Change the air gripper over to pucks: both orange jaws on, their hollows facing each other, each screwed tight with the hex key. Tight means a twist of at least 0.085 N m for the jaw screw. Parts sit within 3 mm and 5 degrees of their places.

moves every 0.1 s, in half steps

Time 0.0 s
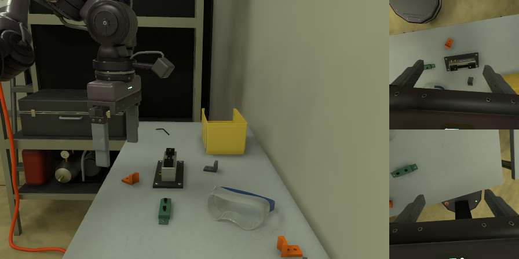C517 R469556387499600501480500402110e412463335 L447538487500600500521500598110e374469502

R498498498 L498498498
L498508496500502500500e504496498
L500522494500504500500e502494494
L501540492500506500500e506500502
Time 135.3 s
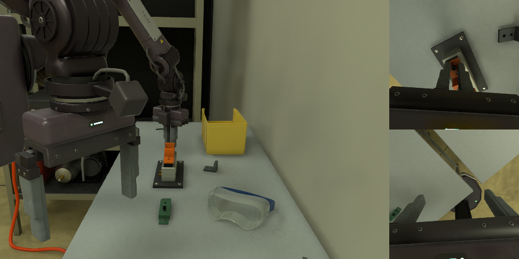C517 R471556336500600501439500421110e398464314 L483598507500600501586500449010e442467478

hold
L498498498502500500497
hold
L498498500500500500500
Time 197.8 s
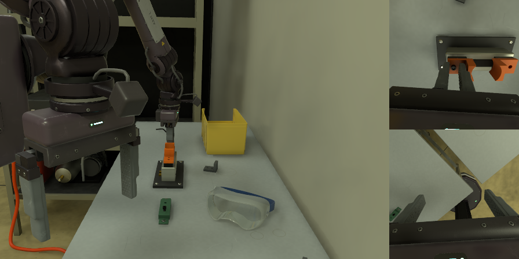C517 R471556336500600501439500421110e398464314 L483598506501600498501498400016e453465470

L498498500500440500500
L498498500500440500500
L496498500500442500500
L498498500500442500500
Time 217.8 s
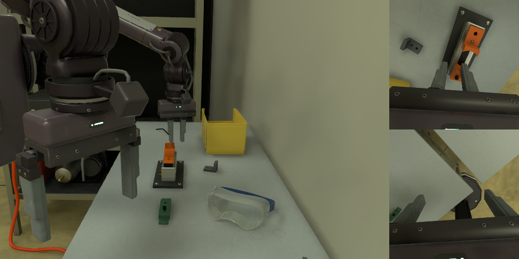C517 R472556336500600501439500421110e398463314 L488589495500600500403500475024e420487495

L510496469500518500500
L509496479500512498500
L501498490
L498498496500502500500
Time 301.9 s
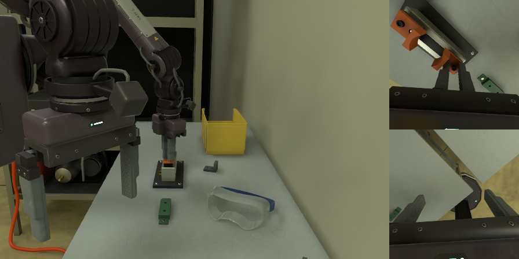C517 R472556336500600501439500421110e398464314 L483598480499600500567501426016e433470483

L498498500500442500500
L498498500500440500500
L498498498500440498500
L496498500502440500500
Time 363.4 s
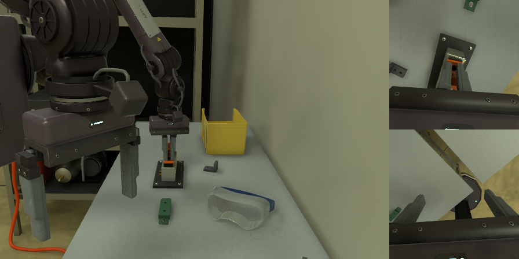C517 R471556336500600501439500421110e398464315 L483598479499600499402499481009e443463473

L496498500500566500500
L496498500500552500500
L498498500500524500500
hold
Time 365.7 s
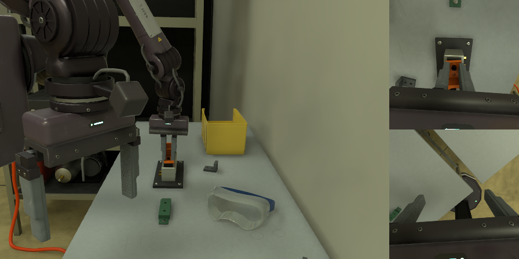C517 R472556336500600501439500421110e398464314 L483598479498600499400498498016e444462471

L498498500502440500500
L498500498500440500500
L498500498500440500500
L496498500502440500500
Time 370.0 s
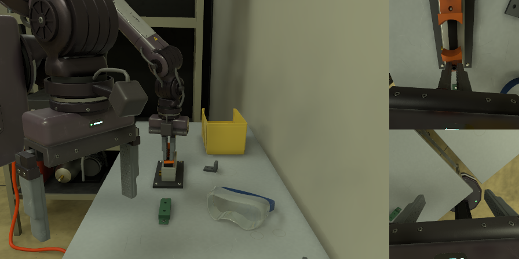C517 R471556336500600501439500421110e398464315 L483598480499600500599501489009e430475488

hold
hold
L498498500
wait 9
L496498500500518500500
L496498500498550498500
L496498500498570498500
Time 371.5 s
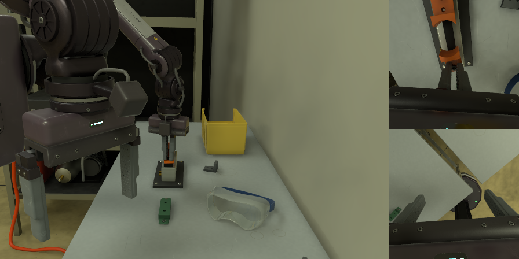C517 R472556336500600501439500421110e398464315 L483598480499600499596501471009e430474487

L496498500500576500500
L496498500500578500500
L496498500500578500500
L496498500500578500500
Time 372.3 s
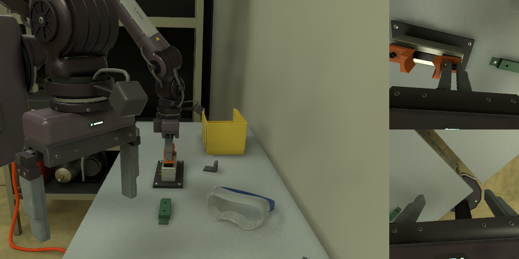C517 R471556336500600501439500421110e398464314 L483598479498600499508499400009e436468480

L498498500500578500500
L498498500498578500500
L498498500498576500500
L498498500500576498500
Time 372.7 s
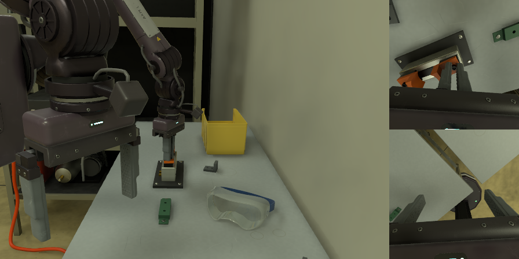C517 R472556336500600501439500421110e398464315 L483598479498600499457498410009e440465476

L498498500500578498500
L498498500498578500500
L498498500498576500500
L498498500500578500500
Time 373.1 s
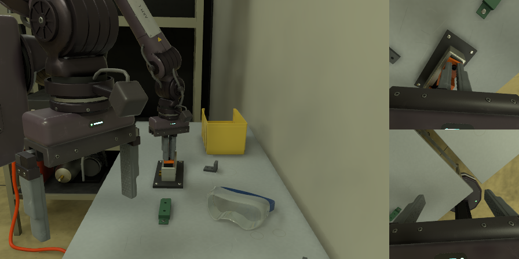C517 R472556336500600501439500421110e398464315 L483598479498600499410498456009e444463472

L498498500500578498500
L498498500498578498500
L498498500498560500500
L498498500500528500500
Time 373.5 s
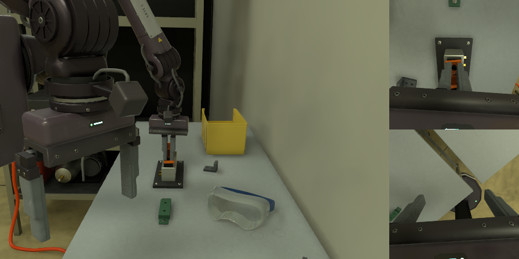C517 R471556336500600501439500421110e398464315 L483598479498600499400498509009e447461468

hold
hold
L498498500500500500507
hold
hold
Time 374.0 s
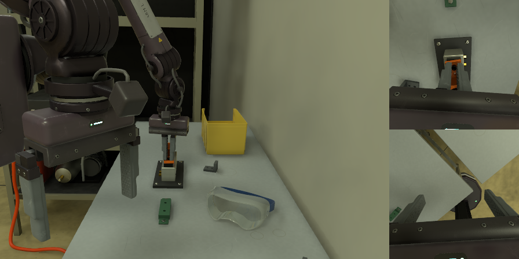C517 R471556336500600501439500421110e398464315 L483598479498600500401498512013e447461468

hold
hold
hold
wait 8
L496498500500486500500
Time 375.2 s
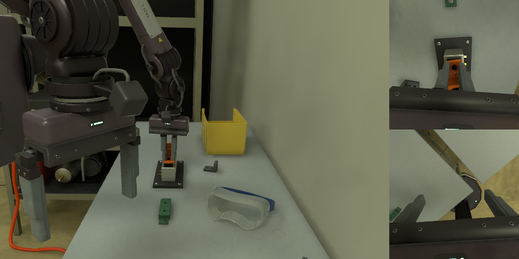C517 R472556336500600501439500421110e398464314 L483598479498600500401498512016e447461468

L496498498500462500500
L496498498500444500500
L498498500502440500500
L498498500502440500500
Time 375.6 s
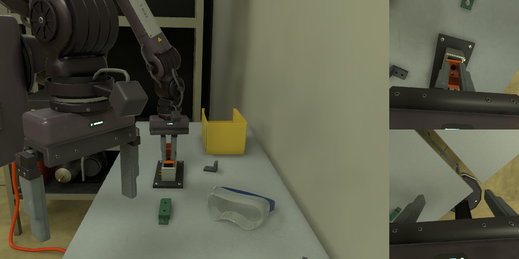C517 R472556336500600501439500421110e398464314 L482598479498600499402498480016e445462470

L498500500500440500500
L498500500500454500500
L498498500502480500500
hold
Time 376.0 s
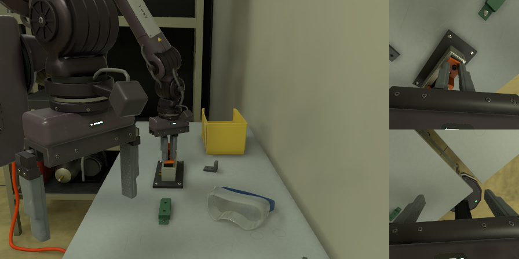C517 R471556336500600501439500421110e398464314 L483598479498600499416498446016e443463472

L498498498500500500500
hold
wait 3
L498498500500500498494
hold
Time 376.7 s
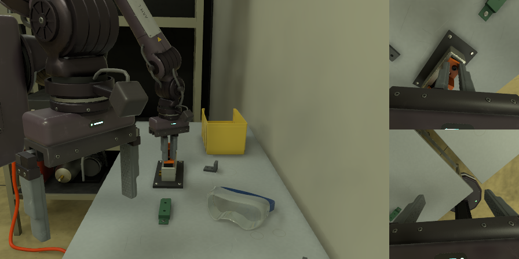C517 R472556336500600501439500421110e398464314 L483598479499600500416499445016e443463472

L496498500500500500494
hold
L498500500500500500497
hold
L498498500500500500497
L498498500500500500497
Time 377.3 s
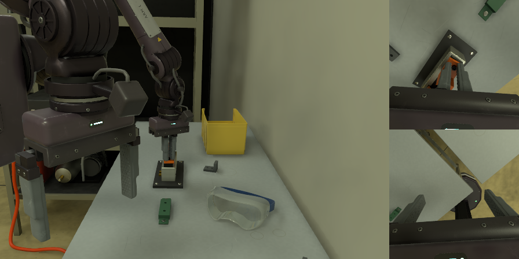C517 R471556336500600501439500421110e398464315 L483598479498600499416498445010e443463472

L498498500500500500497
L498498500500500498497
L498498500500500498497
hold
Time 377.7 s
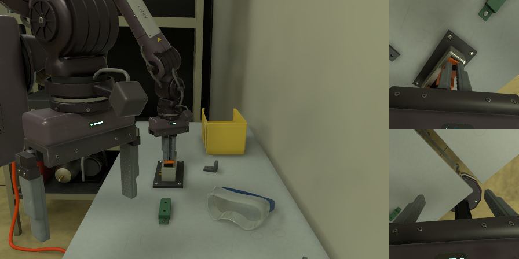C517 R471556336500600501439500421110e398464315 L483598479499600499416498445009e443463473

hold
L498498500500500500497
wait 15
L498498498500504500500
L498498498500512500500
L498498498500518500500
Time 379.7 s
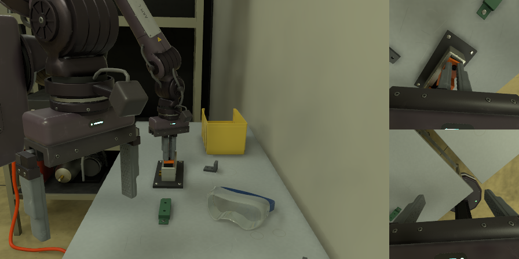C517 R471556336500600501439500421110e398464315 L483598479498600499413498450009e443463472

L498498500500520500500
L496498500500522500500
L496498500500520500504
L496498500500520500500
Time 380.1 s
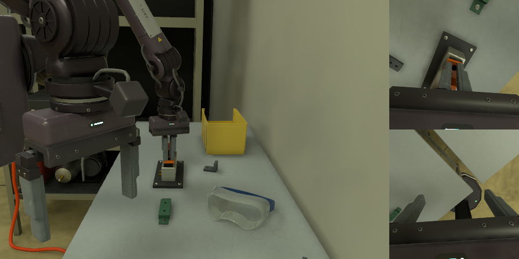C517 R472556336500600501439500421110e398464315 L483598479498600500407498465009e444462471

L498498498500520498500
L498498498500520498500
L496498500500520500500
L496498500500520500500
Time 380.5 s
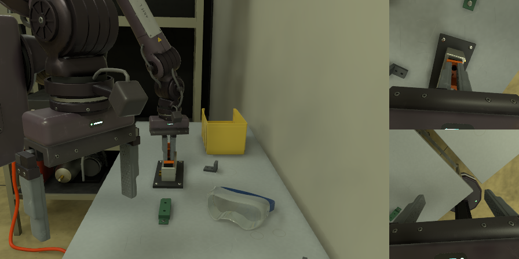C517 R472556336500600501439500421110e398464314 L483598479499600500402499480009e445462470

L496498500500520500500
L498498500500520500500
L498498500498520500500
L498498500498520500500
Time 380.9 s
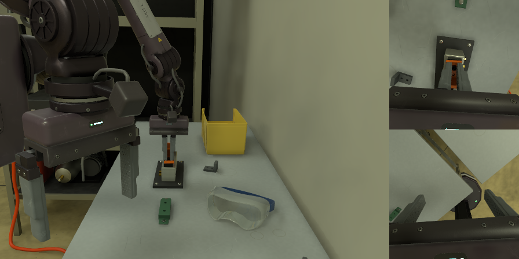C517 R471556336500600501439500421110e398464314 L483598479499600499400499493008e446461469

L498498500500520500500
L498498500500520500500
L498498498500520500500
L498498498500514500500
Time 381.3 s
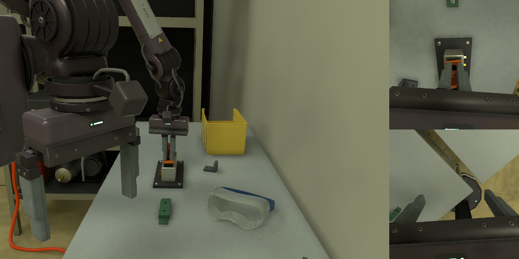C517 R472556336500600501439500421110e398464315 L483598479498600499400498508008e447461468

L496498498500508500500
hold
hold
L498498500500500500514
L498498500500500500508
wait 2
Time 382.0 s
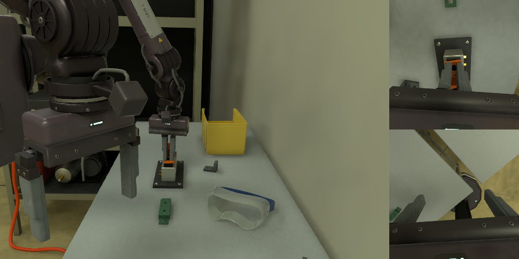C517 R471556336500600501439500421110e398464314 L483598479498600500401498512008e448461467

hold
hold
hold
hold
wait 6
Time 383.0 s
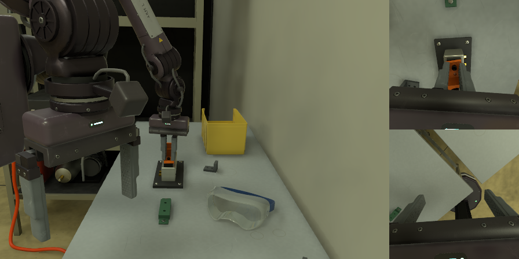C517 R472556336500600501439500421110e398464314 L483598479498600500401498512016e448461467

L496498498500486500500
L496498498500462500500
L496498500502444500500
L498498500502440500500
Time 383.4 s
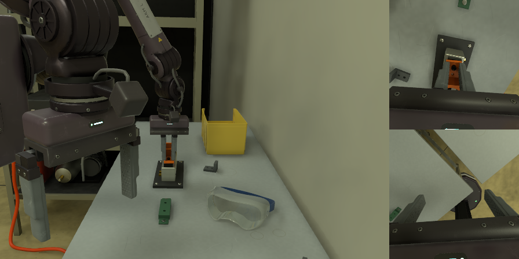C517 R471556336500600501439500421110e398464314 L483598479498600500402498480016e446462469

L496498500500440500500
L498498500500440500500
L498498500502440500500
L498500498502440500500
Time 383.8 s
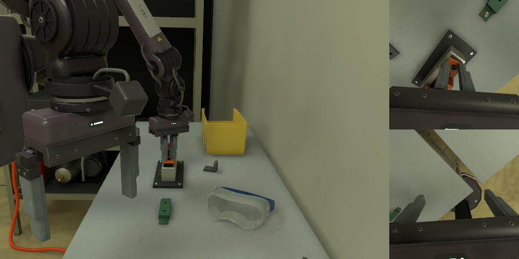C517 R472556336500600501439500421110e398464314 L483598479498600500421498438016e443463472

L496500498500440500500
L496498500500440500500
L498498500502440500500
L498498502502440500500
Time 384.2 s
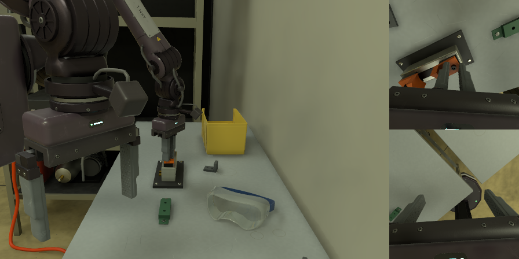C517 R471556336500600501439500421110e398464314 L483598479498600499457499410016e441465475

L498498500500440500500
L498498500500442500500
L498498500502442500500
L498498500502440500500
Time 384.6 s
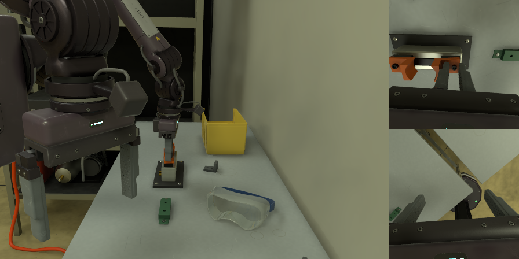C517 R472556336500600501439500421110e398464314 L483598479498600499502499400016e438466478

L498498498502440500500
L498498498500440500500
L496498498500440500500
L496498500502440500500
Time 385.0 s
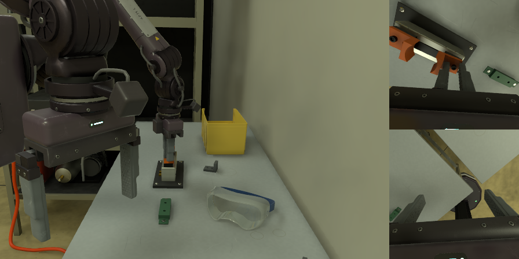C517 R472556336500600501439500421110e398464314 L483598479499600499542500409016e435468481

L496500500502440500500
L498500500500440500500
L498498500500440500500
L498498500502440500500
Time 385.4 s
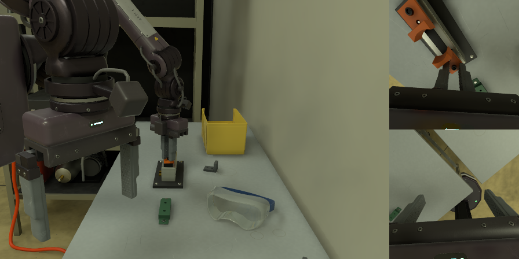C517 R472556336500600501439500421110e398464314 L483598480499600499578500438016e433471483

L498498500502440500500
L498498500500442500500
L496498500500442500500
L498498500500454500500
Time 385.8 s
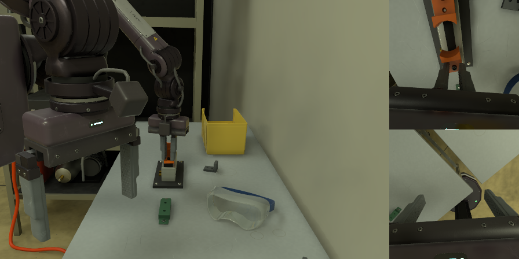C517 R472556336500600501439500421110e398464314 L483598480499600499599501483016e431473486

L498498500500478500500
hold
L498498498
hold
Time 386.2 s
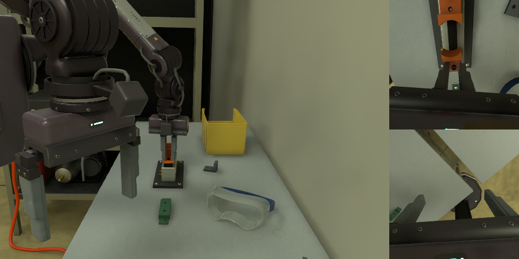C517 R472556336500600501439500421110e398464314 L483598480499600499599501489016e430474486

hold
hold
hold
L498498500500500500495
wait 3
L496500498
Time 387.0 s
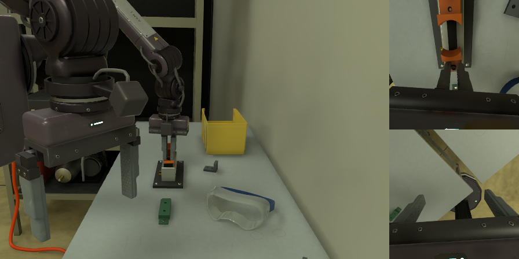C517 R472556336500600501439500421110e398464314 L483598480499600499599501488011e431474486

L496500498500500500497
hold
L498498500500500500497
hold
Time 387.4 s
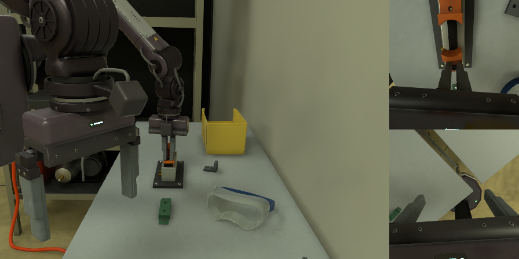C517 R472556336500600501439500421110e398464314 L483598480499600499599501489008e431474486

hold
hold
hold
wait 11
L498498500500518500500
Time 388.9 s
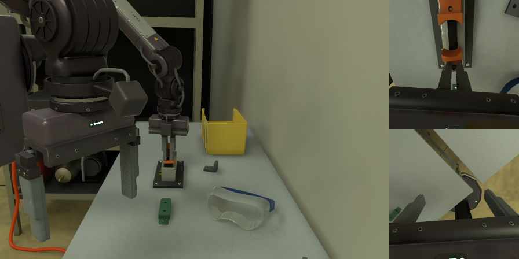C517 R471556336500600501439500421110e398464315 L483598480499600499599501488008e431474486

L498498500500550498500
L498498500500570498500
L498498500500578500500
L498498500500578500500
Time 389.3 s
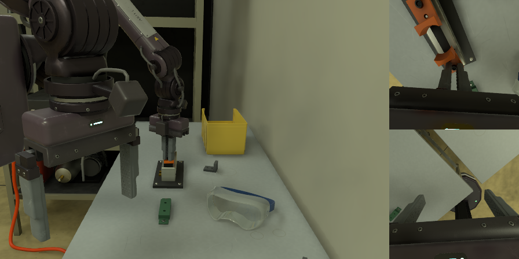C517 R471556336500600501439500421110e398464315 L483598480499600499583501444008e433471484

L498498498498578498500
L498498498498578498500
L498498498500578500500
L498498498500578500500
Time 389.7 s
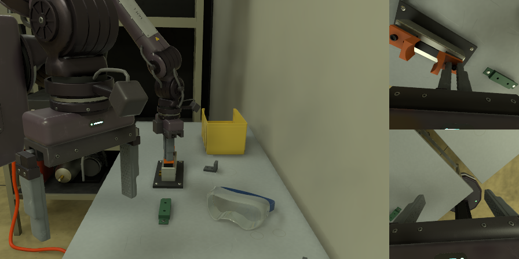C517 R471556336500600501439500421110e398464315 L483598480499600500537500407009e437468480

L498498500500468500500
hold
L496498498500478498500
L496498498
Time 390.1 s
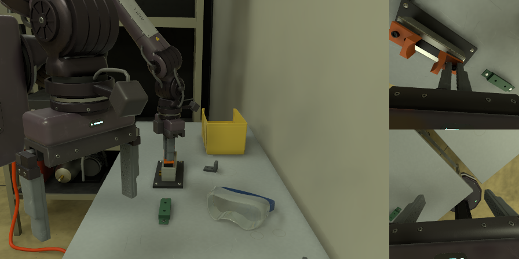C517 R471556336500600501439500421110e398464314 L483598480499600499549500413008e436468481

hold
L498498498500500500508
hold
hold
hold
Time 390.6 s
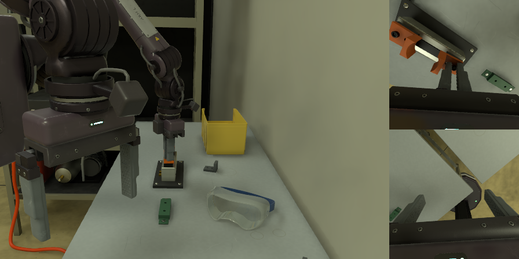C517 R471556336500600501439500421110e398464314 L483598480499600500549500413008e436468481

hold
hold
hold
hold
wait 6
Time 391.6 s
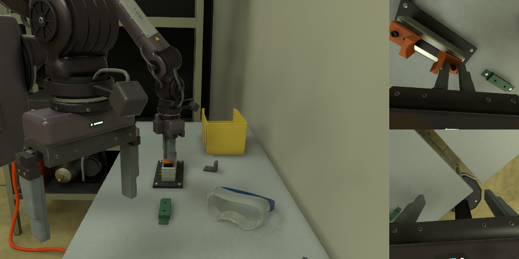C517 R472556336500600501439500421110e398464314 L483598480499600499549500413016e436468481

L496498500500486500500
L496498500500462500500
L498498500502444500500
L498498500502440500500
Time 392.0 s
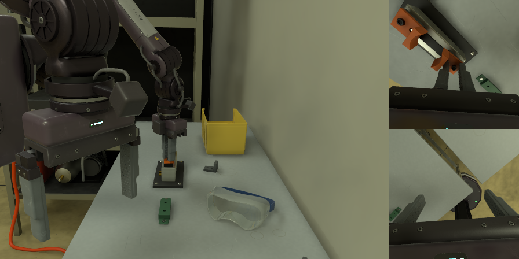C517 R471556336500600501439500421110e398464314 L483598480499600500570500428016e434470482

L496498500500440500500
L496498500500440500500
L496500500500454500500
L498500500500478500500
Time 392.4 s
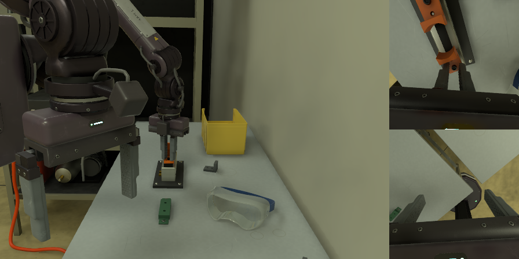C517 R471556336500600501439500421110e398464314 L483598480499600499593501463016e432472484

L498498500
hold
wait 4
L498498498500500500484
hold
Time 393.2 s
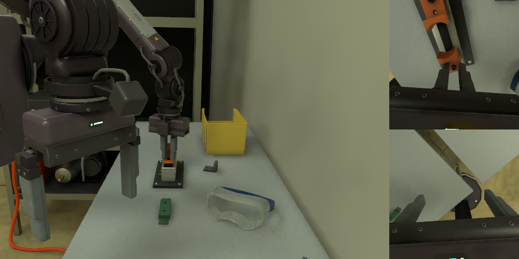C517 R471556336500600501439500421110e398464314 L483598480499600500594501466016e432472484

hold
hold
hold
hold
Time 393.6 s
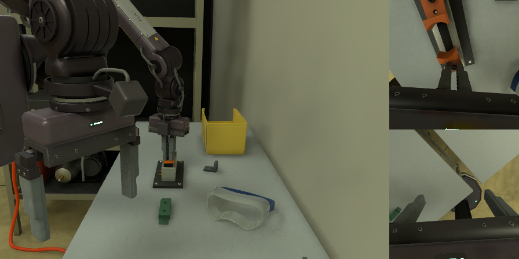C517 R471556336500600501439500421110e398464314 L483598480499600500594501466009e432472484

hold
hold
hold
hold
hold
hold
hold
hold
hold
hold
hold
L498498500
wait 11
L498498500500506500500
L498498500500514498500
L496498500500520498500
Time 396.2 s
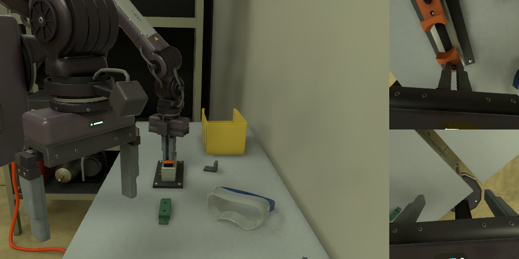C517 R472556336500600501439500421110e398464315 L483598480499600499591501459009e432472484

L496498500500522500500
L496498500500522500500
L498498500500522500500
L498498500500522500500
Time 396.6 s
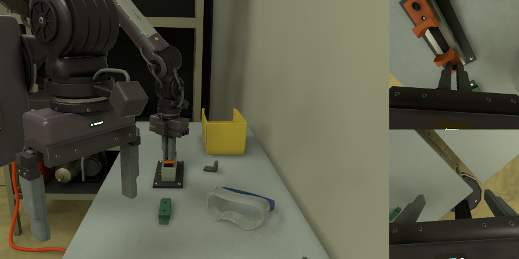C517 R472556336500600501439500421110e398464315 L483598480499600499583501445009e433471483

L496498500500522500500
L496498500500522500500
L498498500500492500500
hold
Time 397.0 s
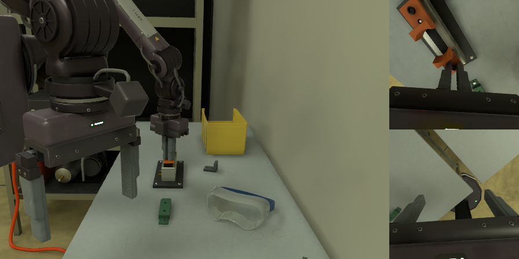C517 R472556336500600501439500421110e398464314 L483598480499600499581501442009e434470483

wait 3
L498498500500500500514
L498498500500500500507
hold
hold
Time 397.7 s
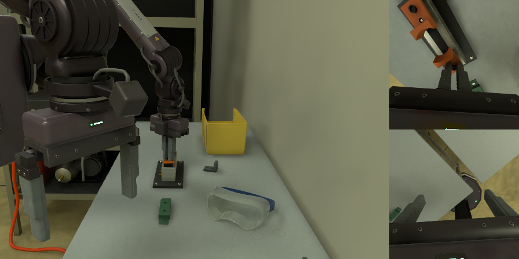C517 R471556336500600501439500421110e398464315 L483598480499600499582501442010e434470483

hold
L496498498
hold
hold
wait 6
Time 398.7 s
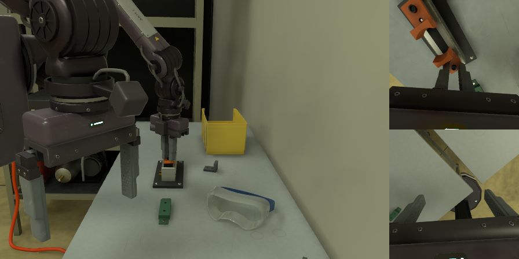C517 R472556336500600501439500421110e398464314 L483598480499600499582501442016e434470483

L496498500500492500500
L496498500500482498500
L498498502502476498500
L498498500502470500500
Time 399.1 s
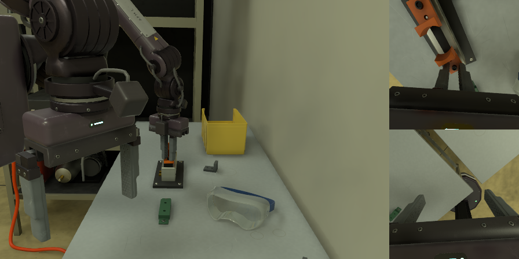C517 R471556336500600501439500421110e398464314 L483598480499600500588500452016e433471483

L498500498500468500500
L498500500500468498500
L498498500500468498500
L498498500500468500500
